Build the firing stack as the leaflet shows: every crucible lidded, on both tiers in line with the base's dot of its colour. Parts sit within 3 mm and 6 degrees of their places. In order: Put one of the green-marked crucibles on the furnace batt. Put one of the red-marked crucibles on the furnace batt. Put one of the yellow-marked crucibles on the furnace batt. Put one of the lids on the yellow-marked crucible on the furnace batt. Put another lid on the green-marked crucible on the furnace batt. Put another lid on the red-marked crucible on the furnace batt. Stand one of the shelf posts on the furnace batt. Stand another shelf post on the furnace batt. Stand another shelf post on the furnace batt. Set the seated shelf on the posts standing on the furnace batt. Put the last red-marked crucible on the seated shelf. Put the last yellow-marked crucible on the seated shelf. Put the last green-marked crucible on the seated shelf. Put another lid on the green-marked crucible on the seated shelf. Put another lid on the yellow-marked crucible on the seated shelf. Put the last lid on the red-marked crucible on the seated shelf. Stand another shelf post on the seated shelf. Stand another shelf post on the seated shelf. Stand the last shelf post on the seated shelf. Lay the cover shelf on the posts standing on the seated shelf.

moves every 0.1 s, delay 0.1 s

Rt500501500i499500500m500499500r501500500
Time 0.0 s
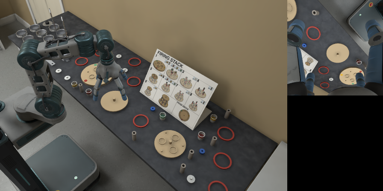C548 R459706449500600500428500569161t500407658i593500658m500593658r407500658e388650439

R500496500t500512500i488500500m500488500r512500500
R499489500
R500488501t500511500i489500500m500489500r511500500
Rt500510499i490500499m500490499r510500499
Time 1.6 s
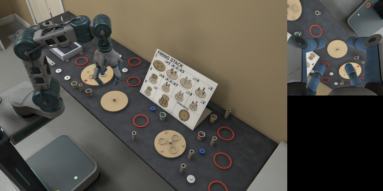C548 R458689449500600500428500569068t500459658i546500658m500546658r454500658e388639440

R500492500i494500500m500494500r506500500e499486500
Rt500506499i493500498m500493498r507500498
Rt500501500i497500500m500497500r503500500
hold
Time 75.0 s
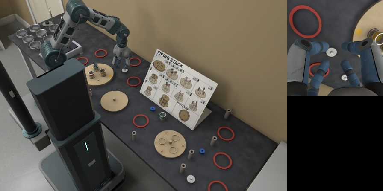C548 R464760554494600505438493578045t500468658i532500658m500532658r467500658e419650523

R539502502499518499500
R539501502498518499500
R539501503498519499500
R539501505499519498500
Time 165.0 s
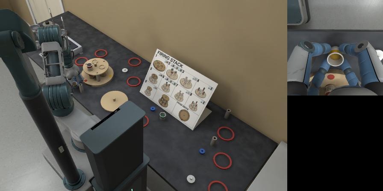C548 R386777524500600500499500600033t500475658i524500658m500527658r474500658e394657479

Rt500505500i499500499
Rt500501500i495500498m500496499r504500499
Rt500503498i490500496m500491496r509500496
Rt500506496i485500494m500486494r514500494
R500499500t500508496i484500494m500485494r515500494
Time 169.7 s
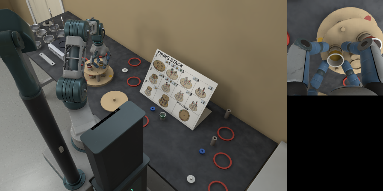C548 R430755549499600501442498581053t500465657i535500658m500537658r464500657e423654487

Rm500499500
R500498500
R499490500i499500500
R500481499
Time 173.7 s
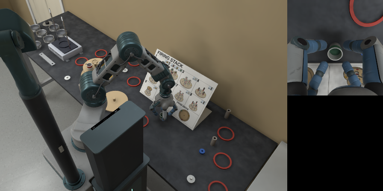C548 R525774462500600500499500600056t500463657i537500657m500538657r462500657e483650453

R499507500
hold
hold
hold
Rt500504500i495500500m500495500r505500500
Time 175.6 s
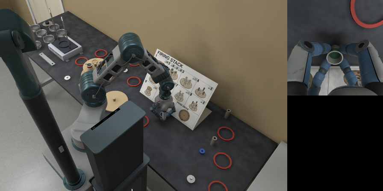C548 R525776462500600500499500600031t500474657i526500658m500524658r474500657e484652453

R491473510m500489495
R481473519500501500500t500507497i488500495
R469478528500502500500
R462483534500503501500
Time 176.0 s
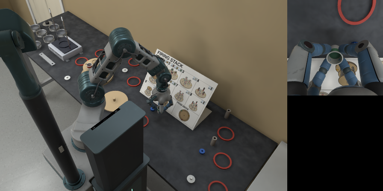C548 R520765468501600500500500600029t500475657i524500657m500523657r476500657e476646454

R460486538500504501500
R461488538500505500500
R461489537500506500500
R462490535500506501500
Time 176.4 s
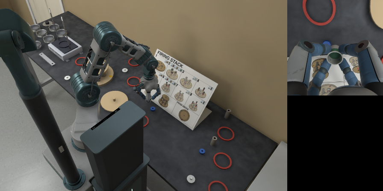C548 R503759484501600500507500600029t500475656i524500657m500523657r476500657e460642459

R463490535500506501500
R464489536500507500500
R463488537500507500500
R462488537501506501500
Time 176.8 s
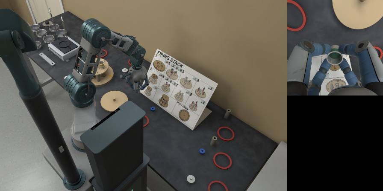C548 R487754499501600500517500599029t500475656i524500657m500523657r476500657e448641463

R463488536501506501500
R462489536500507500500
R461490537500507500500
R460490537500506500500
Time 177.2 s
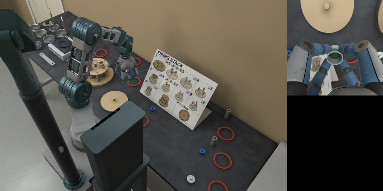C548 R470750514500600500527500596029t500475656i524500657m500523657r476500657e439641466

R460488537501506500500
R459488537501507500500
R460489538500507501500
R461490538500506501500
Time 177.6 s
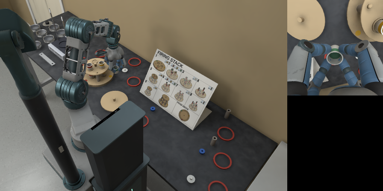C548 R453745530501600500536500593029t500475656i524500657m500523657r476500657e431643471

R464489538501506500500
R464488537501506500500
R463488537500506500500
R462491537500505500500
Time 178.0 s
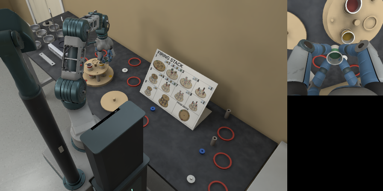C548 R437740546500600500545500589029t500475656i524500657m500523657r476500657e425648479

R461496536501503501500
R463503532501502501500
R470512526i489499496m499489495r513499495
R479518518501501500500i489499496m499489495r513499495
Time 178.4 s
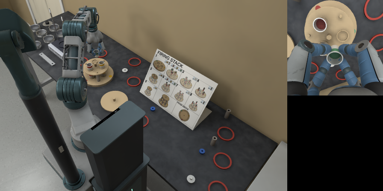C548 R423739559500600499549501587029t500475656i524500657m500523657r476500657e419656490

R489520509i489499496m499489495r513499495
R496515503i489499495m499489495r513499495
Ri489499495m499488495r513499495
R501501500i489499495m499488495r513499495
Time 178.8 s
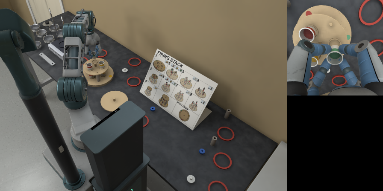C548 R417746564500600500550500587029t500475656i524500657m500523657r476500657e417662494

Ri489499495m499488494r513499494
Ri489499495m499488494r513499494
R500504499i489499495m499488494r513499494
R499510499500500498500i489499496m499488495r512499495
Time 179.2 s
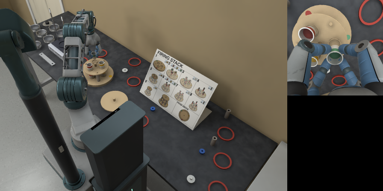C548 R417746564500600500550500587029t500475656i524500657m500523657r476500657e417662494

R498514499i489499496m499488495r512499495
R498515500i489499496m499488495r513498495
R500513500i489498495m499488494r513498494
R500511500t500506498i489498495m499488494r513498494
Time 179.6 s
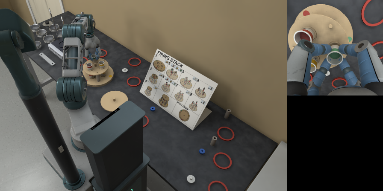C548 R416752564502600500550499587029t500475656i524500658m500523657r476500657e415664495

R500508499i489498495m499488494r513498494
Ri489498496m499488495r513498495
Ri489498496m499489495r512498495
Ri489498496m499489495r512498495
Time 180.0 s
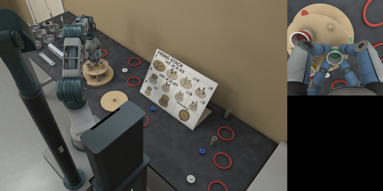C548 R417755564502600500550499587029t500475657i524500657m500523657r476500657e415665496

Ri489498495m499488494r513498494
Rt500503499i494499498m499494498r506499498
Rt500499500i501500500m500500501r500500501
Rt500498500i502500500m500502500r498500500
Rt500496500i504500500m500504500r496500500
Rt500494500i507500500m500507499r493500499
Ri507500500m500507500
Ri505500500
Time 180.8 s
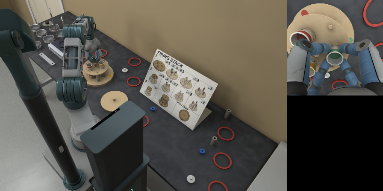C548 R417755564502600500550499587037t500471657i528500658m500527657r472500658e415665496

Rt500499501i502500500
R499495501
R499486501
R498475500
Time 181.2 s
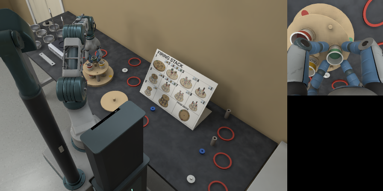C548 R416754564502600500550499587045t500468658i532500658m500532657r468500657e415665496

R496467497
R489469495
R480480492
R469496489
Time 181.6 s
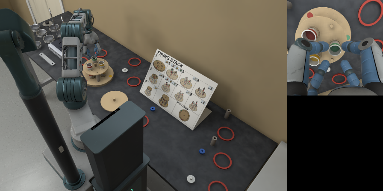C548 R414742563502600500550499587045t500468658i532500658m500532657r468500657e414660492

R460509486
R455518484
R454524482500500501500
R455526482e473505491
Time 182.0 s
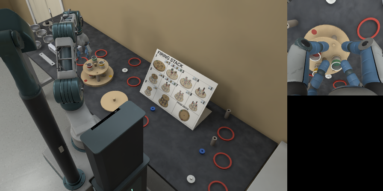C548 R401743558502600500550499587045t500468658i532500658m500532657r468500657e405658489

R456525482500500501500
R456526482
R458528483
R467528487500500501500
